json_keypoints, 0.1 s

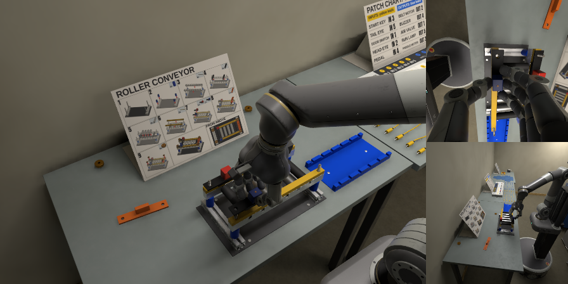R 387 163 979, 14 4 -99, 99 1 14, 17, tips 0 -20 176, 30 14 177, 0 20 179, -30 14 177. Base. Camera -20 523 1635, 64 -38 -67, -52 -85 -1
{"arm": {"points": [370.7, 158.4, 1097.7, 368.7, 163.0, 976.4, 405.8, 163.2, 981.6], "thumb": [0.0, -20.5, 176.3], "index": [30.3, 13.6, 177.5], "middle": [0.0, 20.2, 178.9], "ring": [-30.3, 13.8, 177.4]}, "base": [0.0, 0.0, 0.000]}

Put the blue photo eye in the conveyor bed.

{"arm": {"points": [371.8, 158.4, 1097.8, 376.7, 163.1, 977.5, 398.8, 163.2, 980.5], "thumb": [0.0, -14.6, 174.4], "index": [30.3, 13.5, 177.5], "middle": [0.0, 11.2, 176.0], "ring": [-30.3, 13.7, 177.5]}}
